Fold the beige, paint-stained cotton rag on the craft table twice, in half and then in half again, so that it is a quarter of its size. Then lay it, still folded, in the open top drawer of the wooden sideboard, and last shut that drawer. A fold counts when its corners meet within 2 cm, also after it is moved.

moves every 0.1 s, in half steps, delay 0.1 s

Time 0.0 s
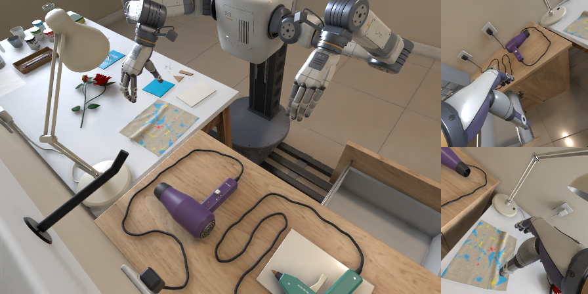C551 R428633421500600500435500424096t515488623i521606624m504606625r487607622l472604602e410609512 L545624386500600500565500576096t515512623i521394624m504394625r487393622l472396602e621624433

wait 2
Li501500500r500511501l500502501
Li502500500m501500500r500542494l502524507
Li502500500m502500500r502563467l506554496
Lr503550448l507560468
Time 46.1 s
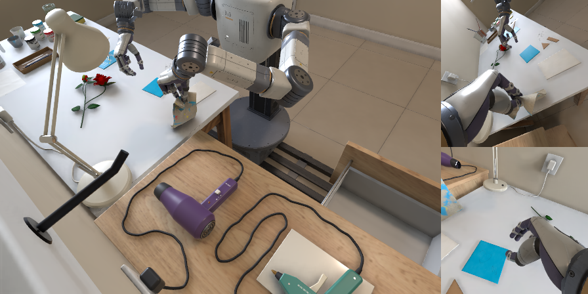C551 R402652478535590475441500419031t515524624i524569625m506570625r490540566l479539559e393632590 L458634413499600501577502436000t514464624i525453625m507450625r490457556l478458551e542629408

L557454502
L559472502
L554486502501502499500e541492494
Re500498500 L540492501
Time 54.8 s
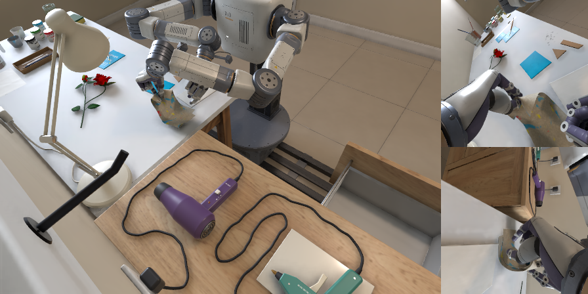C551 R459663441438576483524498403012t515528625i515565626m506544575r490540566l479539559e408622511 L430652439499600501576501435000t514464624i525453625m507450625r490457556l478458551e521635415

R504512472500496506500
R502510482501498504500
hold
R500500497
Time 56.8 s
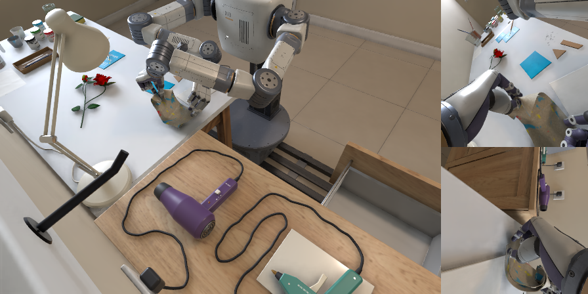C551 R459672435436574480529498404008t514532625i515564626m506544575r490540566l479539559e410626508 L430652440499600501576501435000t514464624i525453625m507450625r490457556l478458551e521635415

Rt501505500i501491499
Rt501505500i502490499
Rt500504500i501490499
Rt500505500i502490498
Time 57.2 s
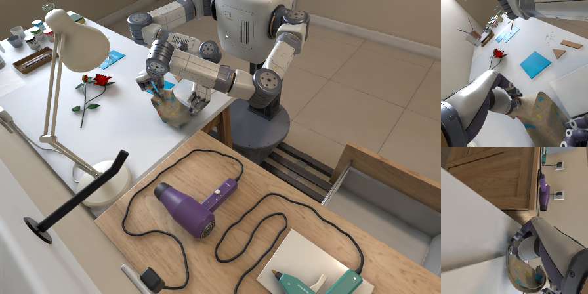C551 R459672435436574480529498404000t515538625i515559627m506544575r490540566l479539559e410626508 L430652440499600501576502435000t514464624i525453625m507450625r490457556l478458551e521635415

Rt500505500i502490497
Rt500505500
Rt501506500
Ri500496499
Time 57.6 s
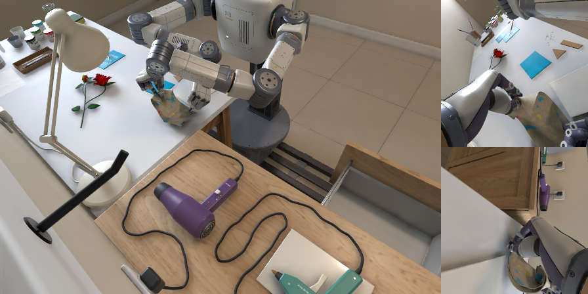C551 R459672435436574480529498404000t514540625i517550625m506544575r490540566l479539559e410626508 L430652440499600501576502435000t514464624i525453625m507450625r490457556l478458551e521635415

Rt502508497i501492497m500500499r500500499
Rt502514495i502488495m500500497r500500497l500500497
Rt503515495i503487495l501500497
Rm500500497r500500497
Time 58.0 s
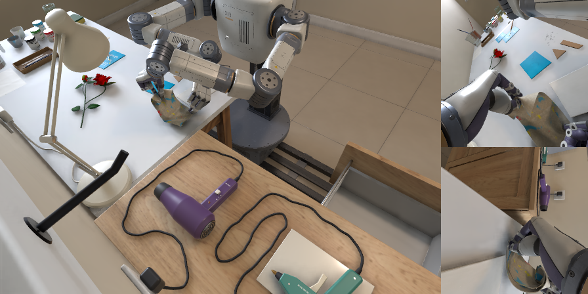C551 R459672435436574480529499404000t513541626i517550625m506544573r490540565l479539559e410626508 L430652440499600501576502435000t514464624i525453625m507450625r490457556l478458551e521635415

Rm500500497r500500497l501501498
Rm500500497r500500497l500500498
Ri498488495m500500497r500500497l500500498
Rm500500497r500500497l500500498
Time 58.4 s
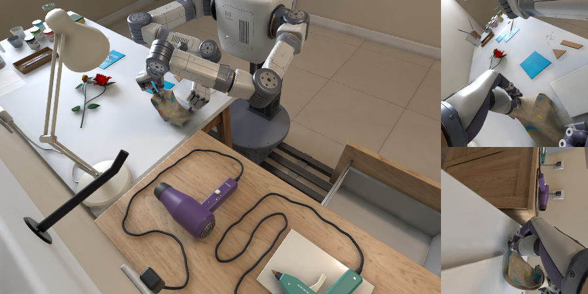C551 R458671434436574479528498404000t514542625i522549625m506544569r490540561l479540555e410625508 L430652440499600501576501435000t514464624i525453625m507450625r490457556l478458551e521635415

R503510503m500500497l500501498 L509504492500498500500
R499504501503500500500m500500497r500501498l500501498 L522508482500494500500
R499502501m500500497l500501498 L536514471500492500500
L548520463500490500500
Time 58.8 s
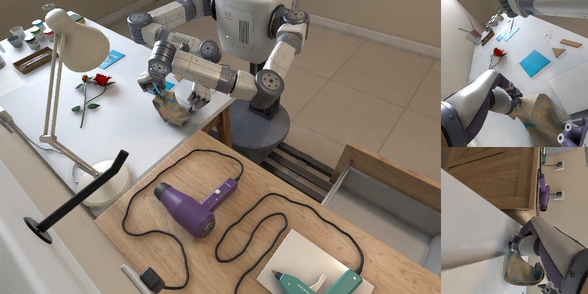C551 R459671435436574480529499404000t513541626i519549625m506544566r491540558l479541553e410625508 L432653438499600501577501436000t514464624i525453625m507450625r490457556l478458551e524636414

Rm500501498r499501499l500501499 L551530461500490500500
R500502500 L548538463500492500500
Rr499501499 L535540473501494499500
Rr500502499 L519540485
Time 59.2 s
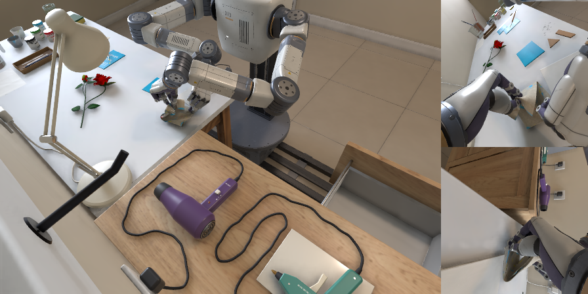C551 R459671435436574480529499404000t513541625i519549625m506545563r490541557l478542551e410625508 L442659430498600501581502441000t514464624i525453625m507450625r490457556l478458551e536641410

L506534495
L500526500
L499514501
hold
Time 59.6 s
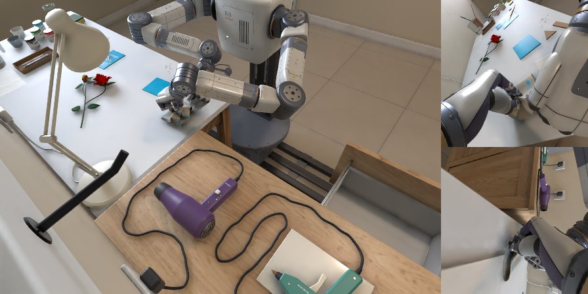C551 R459671435436574480528499404000t513541625i519549625m506545563r490543556l478542551e410625508 L445666428499600501582502443000t514464624i525453625m507450625r490457556l478458551e540645410

hold
L499512501
L500522503e506506500
L500524503e507502499
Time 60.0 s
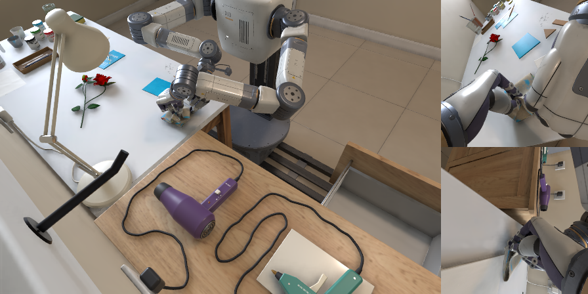C551 R459671435436574480528499404000t513541625i519549625m506545563r490543556l478542551e410625508 L445668429499600501582501442000t514464624i525453625m507450625r490457556l478458551e540646410

L500518500499498501500e507502499
L501512499e506506500
L501506499500500500500
L500504500
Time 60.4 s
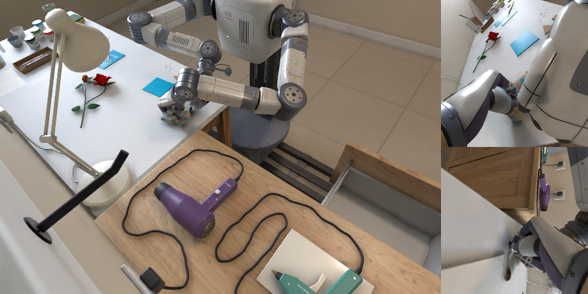C551 R459671435436574480528499404000t513541625i519549625m506545563r490543556l478542551e410625508 L445671429498600501582502443000t514464624i525453625m507450625r490457556l478458551e541647410

hold
hold
Lt503488495i498500499m499501497r500501502l500501501
L499506499t502505499i500485502m500485500r500501503l501502503
Lt501518500i501474501m500476500r500502508l501502507
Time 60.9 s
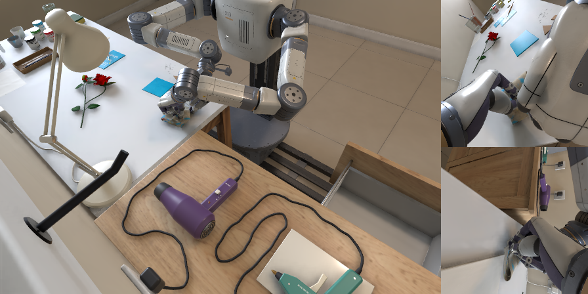C551 R459671435436574480528499404000t513541625i519549625m506545563r490543556l478542551e410625508 L445671429499600501582501443000t514464624i525452625m507450625r490458556l478458551e541647410

Lt501522501i500476500m499476500r500501505l501501504
Lt500521501i498475499m498479500
Lt500515500i497481498m498485500r500500502l500500502
Lt501511500i498487498l500501502
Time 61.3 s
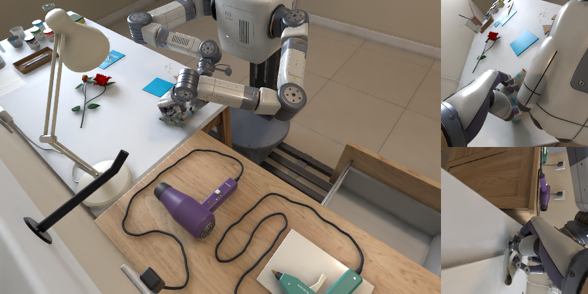C551 R459671435436574480528499404000t513541625i519549625m506545563r490543556l478542551e410625508 L445671429499600501582502443041t515481624i524426625m506424624r490459563l479460557e541647410

Li500498500r500500502l500500502
Lt501498500m500496500r500500502
Lt501480498i501510501m501507499r500500499l501500499
Lt502464492i500517499m501516497r500500497l501500497
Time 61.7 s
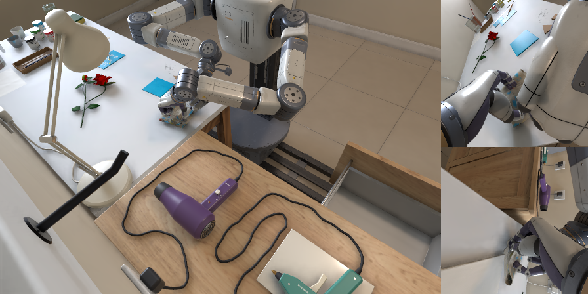C551 R459671435436574480528499404000t513541625i519549625m506545563r490543556l478542551e410625508 L445671429499600500582501443058t515488624i523416624m505415624r490459565l478461559e541647410

L500504500t504454484i499522497m500523495
Lt503470488i499517497r500500497l501499497
Lt501491498i500509499m500508500r500500497
Lt499503504i500505500m500503502l500499498
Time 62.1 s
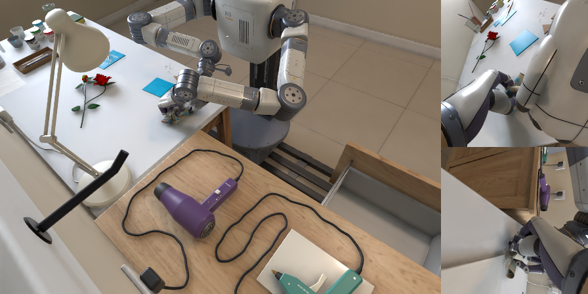C551 R459671435436574480528499404000t513541625i519549625m506545563r490543556l478542551e410625508 L445672429499600501582501443000t518449615i522434623m506434621r490460562l479461556e541647410

Lt498509506i500502501m500500502r500499497l500500498
Lt498509505l500500498
Lt499507504r500499497l500499498
Lt499505502i501500500m501499501
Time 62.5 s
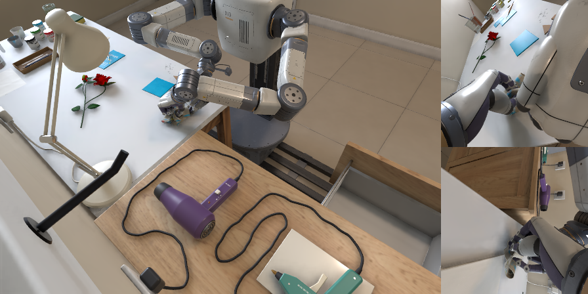C551 R459671435436574480528499404000t513541625i519549625m506545563r490543556l478542551e410625508 L445671429499600501582502443007t516457621i523436624m506435623r490459559l479460553e541647410

Lt500504501r500499500l500499500
Lt500504501r500500502l500500502
Li500499501m500499501r500500503l501501503
Lt500503501r500501503l501501503
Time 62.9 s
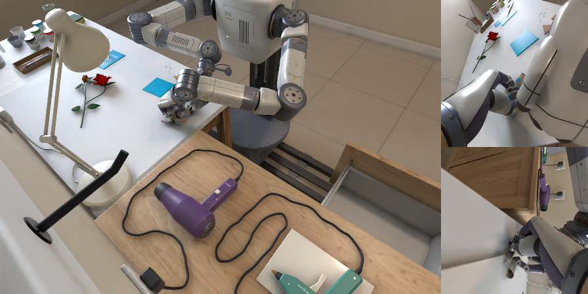C551 R459671435436574480528499404000t513541625i519549625m506545563r490543556l478542551e410625508 L445671429499600501582502443012t516462623i524436624m507434624r490458558l478459553e541647410

Lm500498501r500501503
L500500500l500501502
L500498500i500498500r500500502l500501502
L500492500r500500502
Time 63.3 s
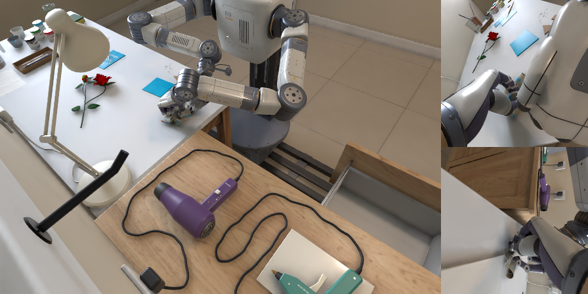C551 R459671435436574480528499404000t513541625i519549625m506545563r490543556l478542551e410625508 L445671429499600501582502443016t515465624i523435625m506433625r490459562l479460556e541647410

L500484500
L499478499t500501500l500500501
L497474500r500500501
L496470501t500517501i500491500m500492500r500500502l500500502
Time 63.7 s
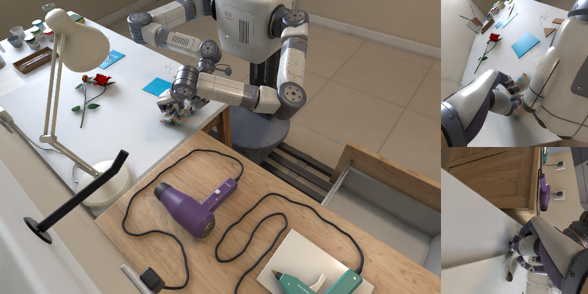C551 R459671435436574480528499404000t513541625i519549625m506545563r490543556l478542551e410625508 L445667429499600501582502443017t515465624i523434625m506432625r490459564l478461558e541645410

L492466500t500518501i500489500m500490500
L487468498r500500502
L487474498
L490480498
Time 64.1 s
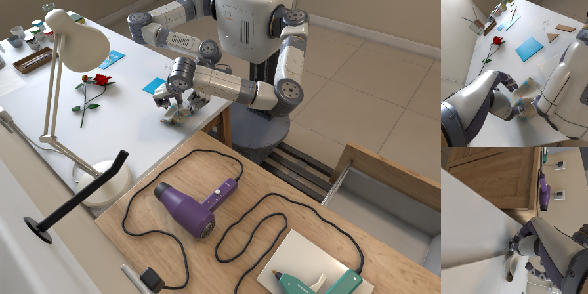C551 R459671435436574480528499404000t513541625i519548625m506545563r490543556l478542551e410625508 L443661429499600501582501443044t515482625i523423625m506423625r490459566l478461559e538642410

hold
hold
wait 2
R501498501
R503494503t503508497i499493497m500500502r500499502l500499501
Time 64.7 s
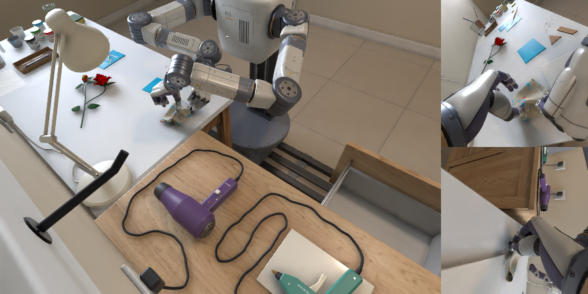C551 R459671435436574480528499404000t513541625i519549625m506545563r490543556l478542551e410625508 L442659429499600501582501443046t515483625i523423625m506422625r490459566l478461559e536641410

R505488506t503497499i498504500m500499506r500499504l501498503
R508482512t503491499i497516502m500497509r500497507l501498507
R515478519t503492499i497519502m500499509r500498507l500499504
R518476525t501494499r500499505e501490499
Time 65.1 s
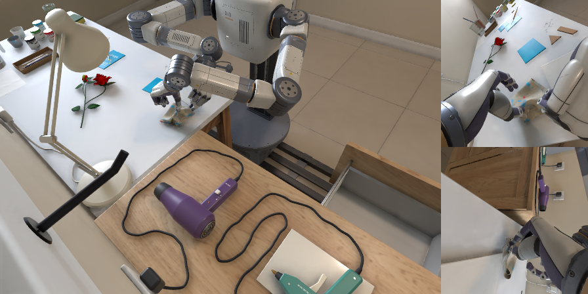C551 R460669437436574480528499404000t515535625i517554626m506543570r490540562l479540556e411624508 L442659429499600501582501443046t515483625i523423625m506422625r490459566l478461559e536641410

R514476536i499504498l500500502e496494504
R507478545r500500502
R503480544
R502486534l500500501
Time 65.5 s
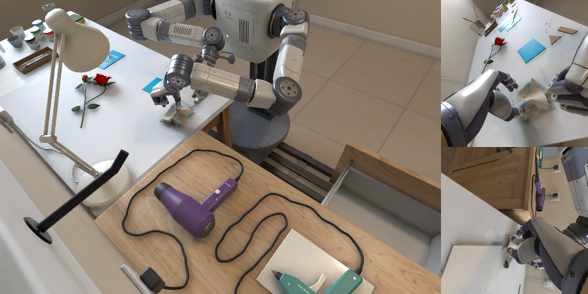C551 R463664445436574480529499404008t515531624i515563625m506543574r490540566l478540558e410621509 L442659429499600501582501443046t515483625i523423625m506422625r490459566l478461559e536640410

R501492518
L500500500
hold
hold
R499500496503502500500 L494502497503500497500t500493500i500504500m500505500
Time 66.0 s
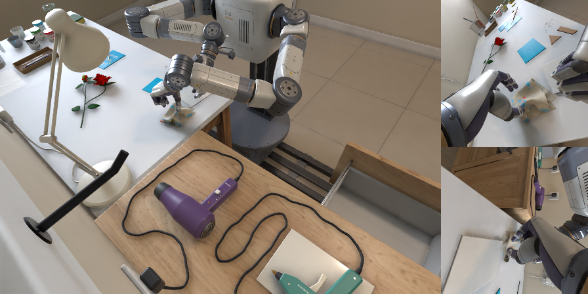C551 R463662449436574480529499404008t515531624i515563625m506543574r490540566l478540559e409620510 L442659429499600501582501443046t515483625i523423625m506422625r490459566l478461559e536640410

R497500491506504503500 L489502494506498497500
R496502484510506505500 L482504492510498496500i500504500m500505500
R495502483511508506500 L476506489513498493500t500495500i500504500m500505500
R495500480513508505500 L475508488513498493500t500496500i500504500m500505500
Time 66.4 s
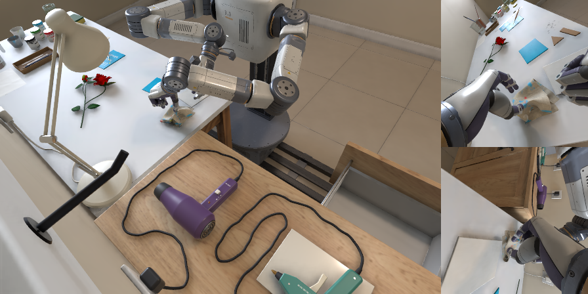C551 R462662447434574485526504403008t515531624i515563625m506543574r490540566l478540559e411619508 L440659428501600505583502444035t515477625i523427625m506427625r490459566l478461559e534640411

R492500480511508503500e519478485 L475506488513498493500t500496500i500504500m500505500
R492502480511508503500e522472485 L478506488511498495500t500495500i500504500m500505500
R493502481511508506500e525474482 L480508491511498495500t500495500i500504500m500505500
R495504480514508506500e523484481 L487512495t500495500i500504500m500505500
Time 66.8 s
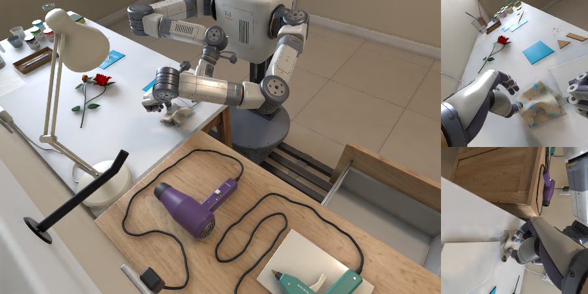C551 R461663443431572496520513403008t515531624i515563625m506543574r490540566l478540559e415615505 L435661426506599515583504445025t515472625i523432625m506434625r490459566l478461559e527640414

R494506479514508506500 L496516498t499496500i500504500m500505500
R494508479513508505500 L499518499500500500500t499495500i500504500m500505500
R492506480513510505500 L500518500t500495500i500504500m500505500
R493506481513508505500 L500518500t500495500i500504500m500505500
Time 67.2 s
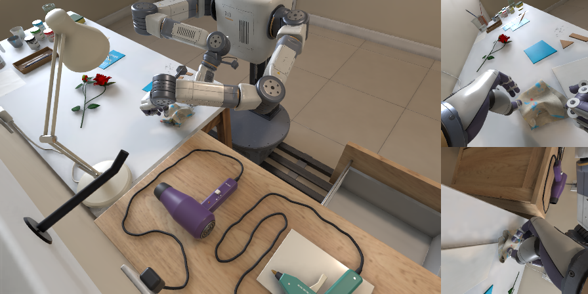C551 R459664439428569507513523404008t515531624i515563625m506543574r490540566l478540559e420613501 L433664425507598518584504446013t515466625i523437625m506440625r490459566l478461559e525642415

R495506483510506505500 L500518500t500495500i500504500m500505500
R496506487506504503500 L500518500t500495500i500504500m500505500
R496506490 L500518500t500495500i500504500m500505500
R496504493 L500516500t500494500i500505500m500505500
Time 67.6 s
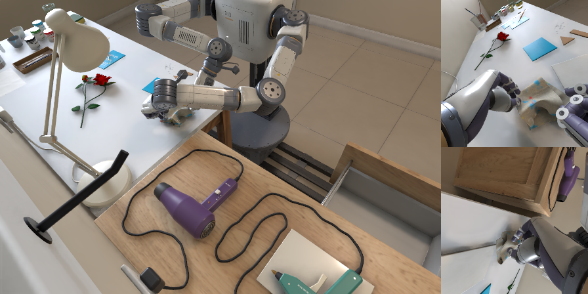C551 R458665436427566516507531405008t515531624i515563625m506543574r490540566l478540559e424613497 L433668425507598518584504446001t515460625i523442625m506446625r490459566l478461559e525644415

R497504494500500500500 L500516500t500495500i500505500m500506500
R497504494 L500514500t500495499i500505500
L501514499i500505500
Li500506499
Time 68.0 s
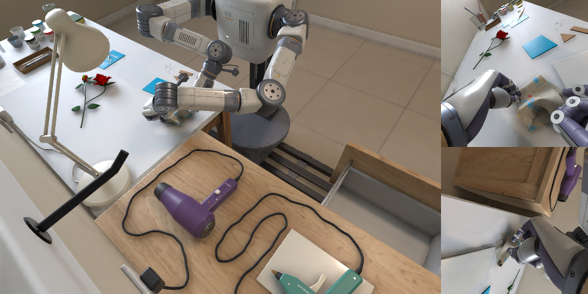C551 R457666435427566516507531405008t515531624i515563625m506543574r490540566l478540559e424614497 L433670425507598518584504446000t516458626i524447626m507451626r490459566l478461559e525645415

R499502499 Lt500487496i499504498m499505497
Lt502470488i496511495m498513493r500500497l501500498
Lt505456477i494518491m497519488
Lt506454472i494522488m497520486r500500497l501500497
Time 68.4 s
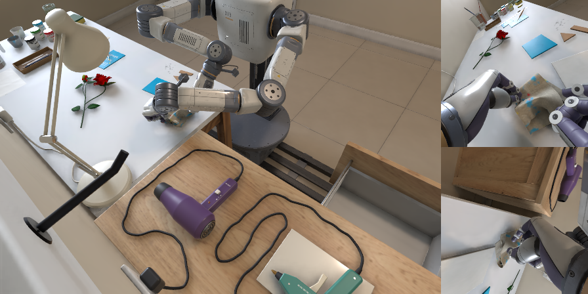C551 R457666435427566516507531405008t515531624i515563625m506543574r490540566l478540559e424614497 L433671425506598518584505446000t516455625i524449626m506453625r490459566l479461559e525646415

Lm497519487r500500497
Lt506463475m498511492l501500498
Lt506465476i494520489r500500497l500500498
Lr500500497l500500498
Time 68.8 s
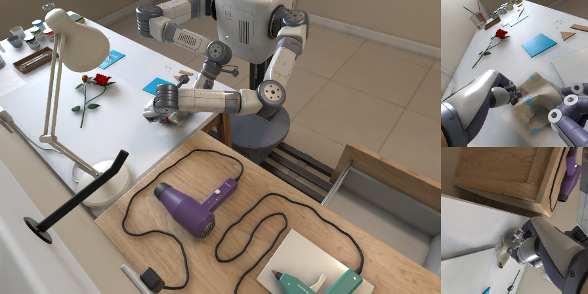C551 R457666434427566516507531405008t515531624i515563625m506543574r490540566l478540559e424614497 L433672425507598518584504446000t515445622i524450625m505462620r491460561l479461556e526646415

R500504500 Ll500500498
R500508503 Lr499499497l500499498
R498514507 Ll500499498
R497516508
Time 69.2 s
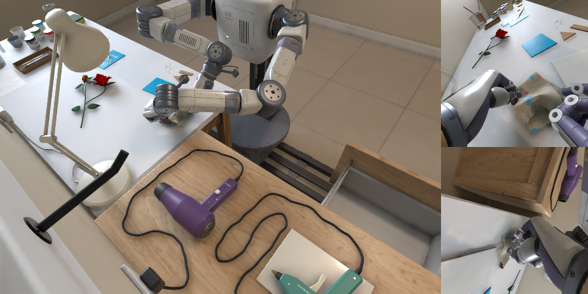C551 R457667435427566516507531405008t515531624i515563625m506543574r490540566l478540559e424614497 L433672425507598518584504446000t515445622i524450625m505462620r490459558l479460553e526646415

R498516507 Lr500499498l500499499
R498516504 Ll500499499
R499512501 Lr500499499
R500508500 Lr500498499
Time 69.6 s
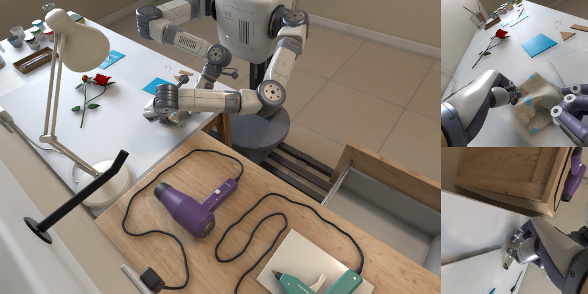C551 R457670436427566516507531405008t515531624i515563625m506543574r490540566l478540559e423616497 L433672425507598518584504446000t515445622i524450625m505462620r490458556l478459551e526646415

R501506501i500501500
R501506504
R503504509
R504504513
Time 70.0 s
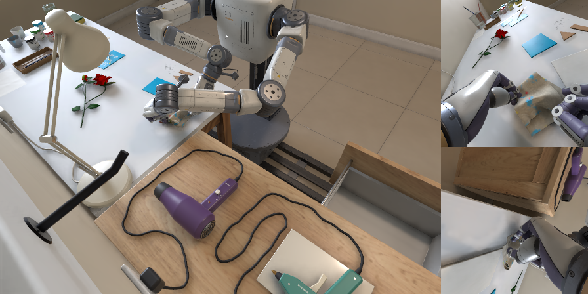C551 R457671437427566516507530405007t515531624i515562625m506543574r490540566l478540559e423616497 L433672425507598518584504446000t515445622i524450625m505462620r490457556l478459551e526646415

R505504514i500502500
R505504514
R505504514
R507504516i500501501
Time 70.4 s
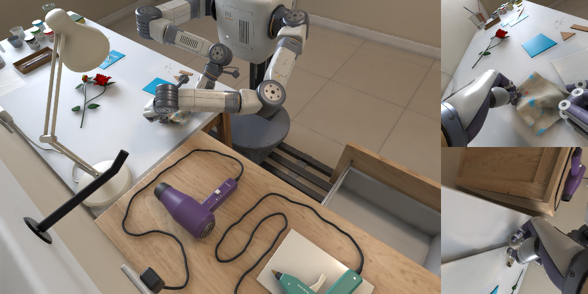C551 R458671439427566516507530405008t515531624i515564625m506544574r490540566l478540559e423616498 L433672425507598518584504446000t515445622i524450625m505462620r490457556l478459551e526646415

R507504516i500500501
R505506514
R504506510
Ri500498499
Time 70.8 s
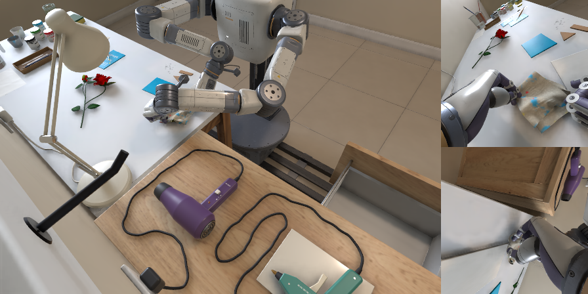C551 R459670442426566516507530405009t515531624i515565626m506543574r490540566l478540559e422615498 L433672425507598518584504446000t515445622i524450625m505462620r490457556l478459551e526646415

hold
Ri501497499
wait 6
Ri500499501
hold
hold
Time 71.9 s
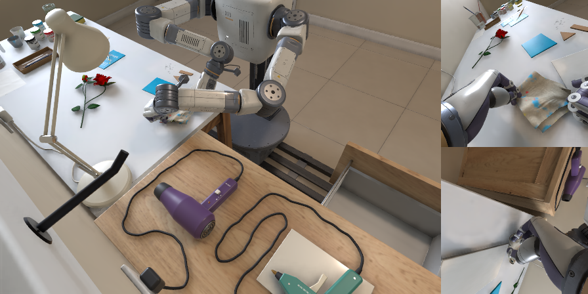C551 R459671442427566516507530405008t515531624i515563625m506543574r490540566l478540559e422615498 L433672425507598518584504446000t515445622i524450625m505462620r490457556l478459551e526646415

Ri500501500
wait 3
Ri500501500
hold
R501504499 L500502500500502500500
R502504496 L497502500500506500500
R505504490i500502500 L497502500500510500500
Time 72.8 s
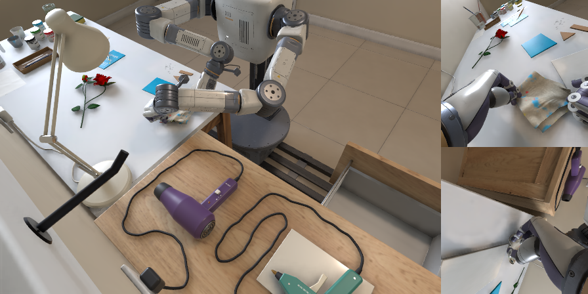C551 R459671442427566516507530405008t515531624i515562625m506544574r490540566l478540559e422615498 L433672425507598518584504445000t515445622i524450625m505462620r490457556l478459551e526646415

R506504486 L499502499500514500500
R506504483 L499502499500516500500
R505502485i500504500 L497502497500516500500
R505502485 L497502497500514500500
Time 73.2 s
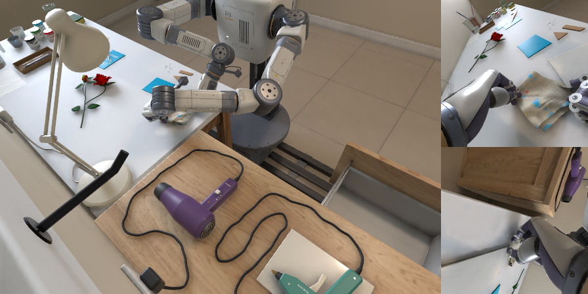C551 R460671440427566516507531405007t515531624i515561625m506544574r490540566l478540559e424616497 L433672425508598517578504438000t515445622i524450625m505462620r490457556l478459551e522645416

R505502485e509510492 L499502499500514500500
R503504486i499504501 L499502499500512500500
R503502489 L497500497500510500500
R502496493i499504502 L499492499
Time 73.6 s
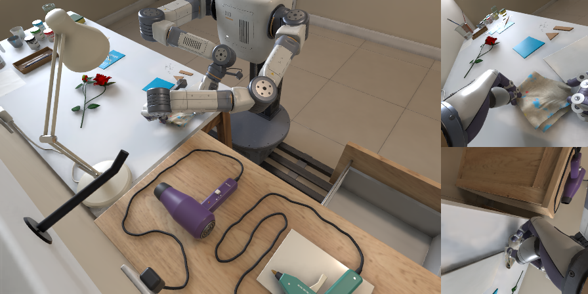C551 R461671437427566516507531405008t515531624i515563624m506544574r490540566l478540559e426617495 L433672425510598516571504430000t515445622i524450625m505462620r490457556l478459551e519644418

R501490499 L500484500
R501484501497496497500 L504476499500498500500
R500480503493494496500i500499500 L511472495500496500500e512484489
R497482506485488492500i500497499 L523472489500492500500e529486481
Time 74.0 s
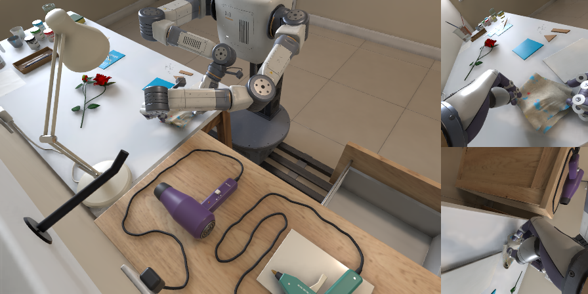C551 R461669436427567515508530405010t515531624i515566626m506543574r490540566l478540559e426616496 L433669424510598516570504429000t515445622i524450625m505462620r490457556l478459551e518642418

R498488510478482488500 L532476484500486500500
R497490514475478485500 L537480481501484499500t500510503i500499501m501488506r500501501l500500501
R497492514475478485500i500499500 L537482481501484499500t500512502m501488505r500502505l501501504
R497492511476480487500 L533484483500486500500t500510502i500501500m501489505r500502507l501502505
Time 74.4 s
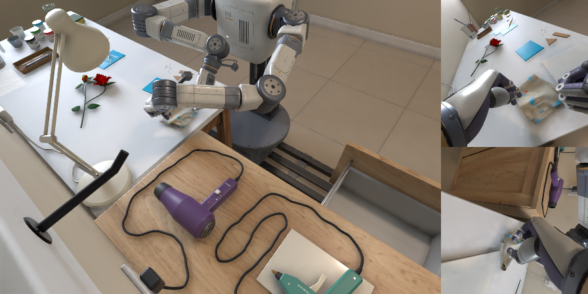C551 R461666437432573497521515403008t515531624i515564625m506543574r490540566l478540559e417615503 L439663421509598517576504435000t515446622i524449626m505461620r490457556l478459551e526640414

R500494508482484490500 L527486485500488500500t500507502i499503499r500502507l501502505
R500498506489492494500 L517492492t500495497i498508497m500495503r500500499l500499499
Lt500499499i498506498m500494504l501499498
R499500499500500500500 Lt499503500i499503499m499492505
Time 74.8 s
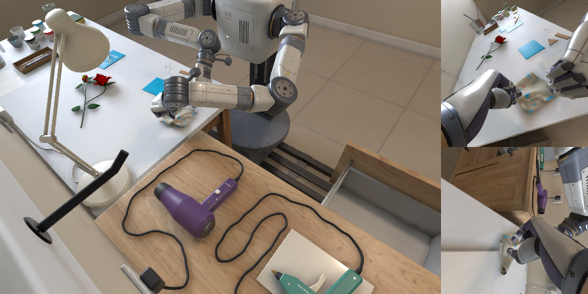C551 R461665438439576479533500405008t515531624i515563626m506543574r490540566l478540559e409617510 L445660419508598518581504441000t515449622i525448626m505460620r490459562l479460556e533641411

Lt499507501i500501500m499491506r500499497l500499498
Lr499500500l499500500
Lt498506501i500501500r500500501l500500501
Lt498505501
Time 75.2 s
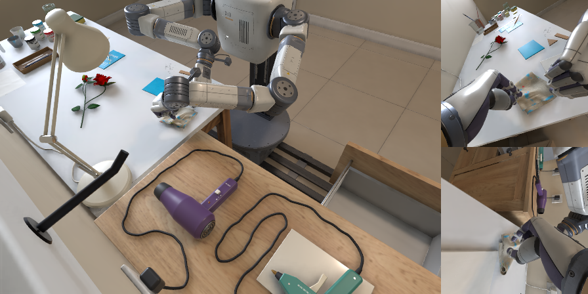C551 R461665438439576479533500405008t515531624i515563626m506543574r490540566l478540559e409618510 L445660419508598518581504441000t515450621i526449626m505461620r490459559l478459553e533641411

Lm498490506r500500501
R499506499499500499500
R497514494499502496500
R496522490497504494500 Lt497505501i501500500
R495524489496504493500
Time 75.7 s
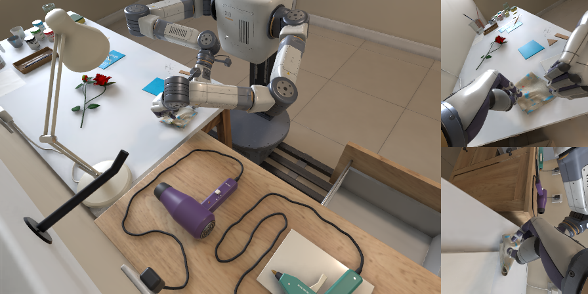C551 R461666438440577479532499405008t515531624i515563626m506543574r490540566l478540559e409619511 L445660419508598518581504441000t515450620i525449626m505461620r490459560l479459554e533641411

R496524490496504496500 Li501499500
R496520496 Lm497490506
R500516500
R500512500 Lt497505501
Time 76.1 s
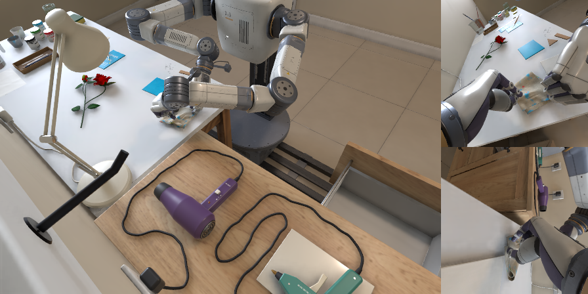C551 R460671436442578479529496405008t515531624i515563626m506543574r490540566l478540559e409622510 L445660419508598518581504441000t515450620i526450626m505461620r490459560l479459555e533641411

R500508500
hold
R500508500501500499500 Lt496505501m497490507
Li501497501
Rt501501501i500497500 Lt496506501
